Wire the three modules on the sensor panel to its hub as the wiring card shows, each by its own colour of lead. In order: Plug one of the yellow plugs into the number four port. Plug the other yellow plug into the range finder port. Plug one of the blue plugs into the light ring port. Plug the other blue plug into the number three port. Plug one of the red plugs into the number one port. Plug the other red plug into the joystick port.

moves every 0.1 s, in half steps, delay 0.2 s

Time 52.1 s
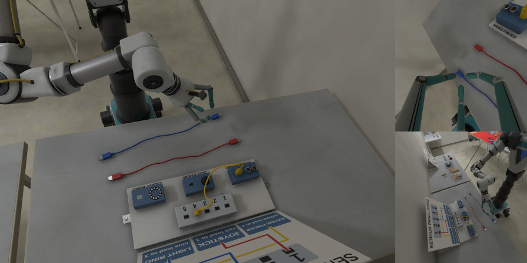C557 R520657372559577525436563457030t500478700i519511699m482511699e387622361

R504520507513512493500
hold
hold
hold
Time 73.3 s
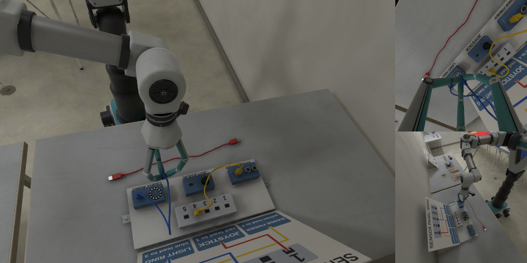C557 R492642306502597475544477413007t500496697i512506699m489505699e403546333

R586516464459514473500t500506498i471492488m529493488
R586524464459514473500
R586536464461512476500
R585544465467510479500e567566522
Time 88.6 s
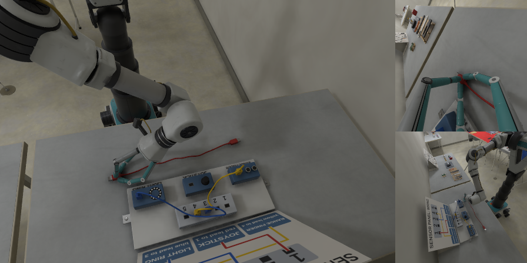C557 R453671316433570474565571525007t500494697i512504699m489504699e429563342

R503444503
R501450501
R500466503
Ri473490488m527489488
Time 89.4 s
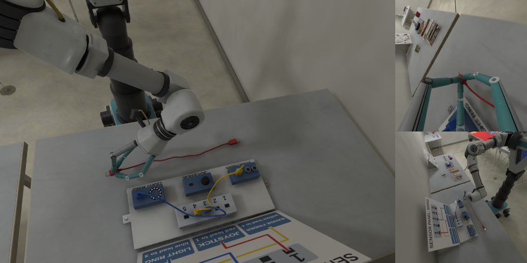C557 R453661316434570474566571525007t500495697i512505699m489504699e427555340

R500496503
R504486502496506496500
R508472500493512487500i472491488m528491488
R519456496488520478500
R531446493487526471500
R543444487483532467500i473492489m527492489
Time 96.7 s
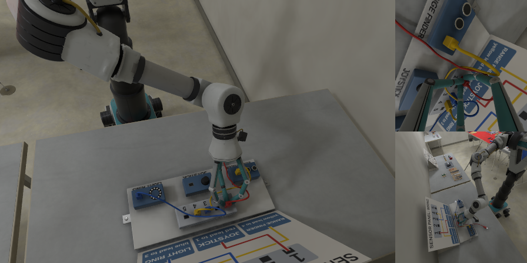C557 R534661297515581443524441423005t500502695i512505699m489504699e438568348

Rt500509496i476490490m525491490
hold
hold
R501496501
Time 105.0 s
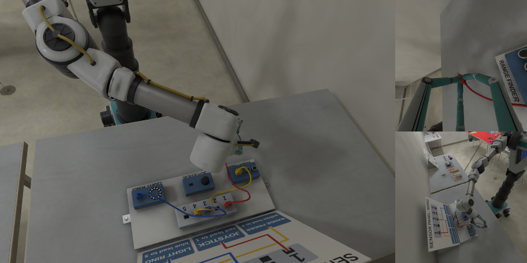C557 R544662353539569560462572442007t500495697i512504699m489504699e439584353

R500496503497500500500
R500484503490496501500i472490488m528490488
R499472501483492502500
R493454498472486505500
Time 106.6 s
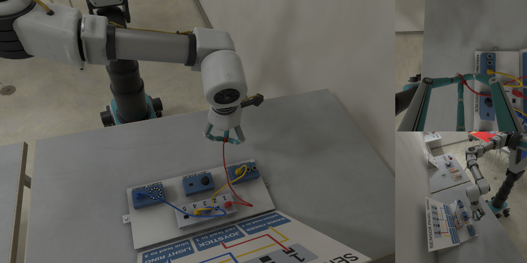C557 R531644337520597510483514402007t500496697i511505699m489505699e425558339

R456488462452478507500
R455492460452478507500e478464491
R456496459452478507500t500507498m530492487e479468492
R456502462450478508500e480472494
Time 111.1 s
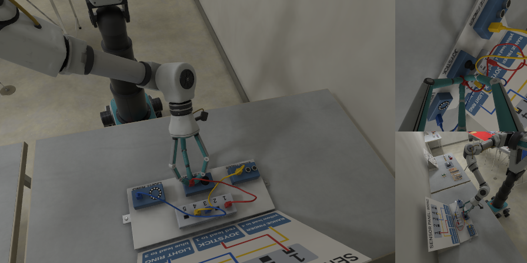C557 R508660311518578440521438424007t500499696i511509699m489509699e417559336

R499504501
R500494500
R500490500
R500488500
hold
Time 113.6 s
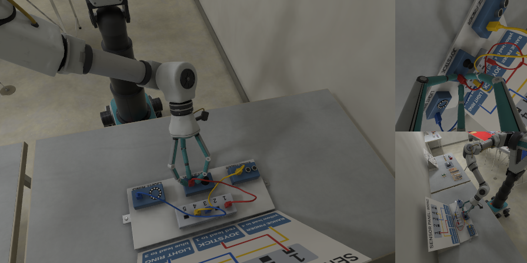C557 R508659311517579441521439424024t500482699i516509699m484510699e417557336

R492440535t500496500i504502500m497502500e494458497
R488420555t500492500i507504500m493504500e492446497
R483408576501500501500e490438498
R479404595504500502500e492438500
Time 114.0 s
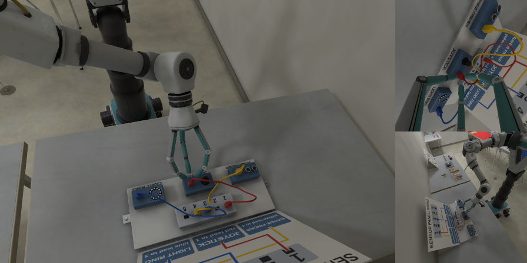C557 R506651315517579441521439424032t500478699i519511699m481511699e415552335

R476406609506500503500e496440504
R474418619507500505500e503444506
R474430622507500505500e510456507
R478448605507500505500e514468509
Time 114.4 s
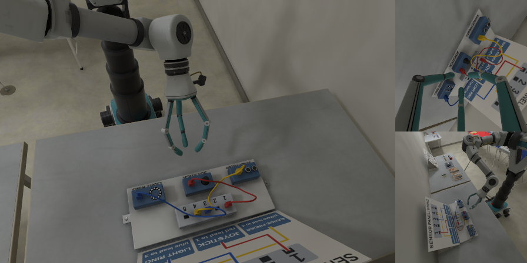C557 R503637331517581443521441422040t500474699i523513699m477514699e414542336

R484462580e511474506
R491480549e511486506
hold
R498496510501500501500
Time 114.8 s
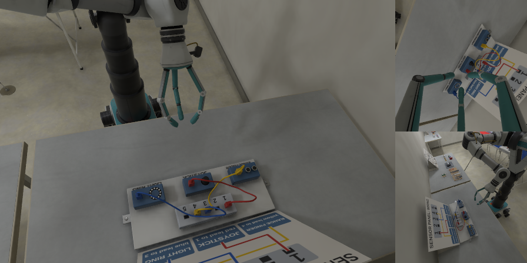C557 R500630345516582446523443421040t500474699i523513699m477514699e417538337

hold
hold
hold
hold
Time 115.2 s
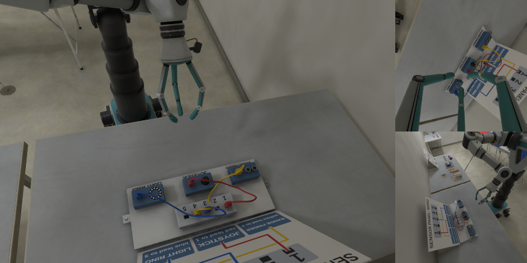C557 R499630346516583446523444420040t500474699i523513699m477514699e417537337

hold
hold
hold
hold
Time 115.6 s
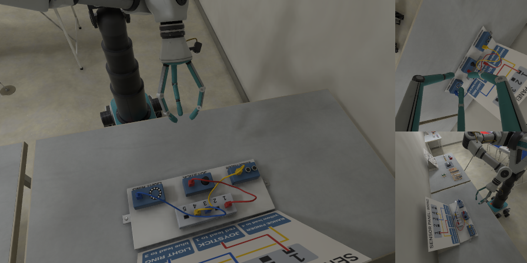C557 R499630346516583446523444420040t500474699i523513699m477514699e417537337

hold
hold
hold
hold
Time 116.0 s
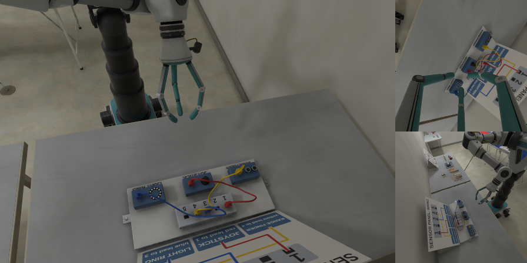C557 R499630346516583446523444420040t500474699i523513699m477514699e417537337

done
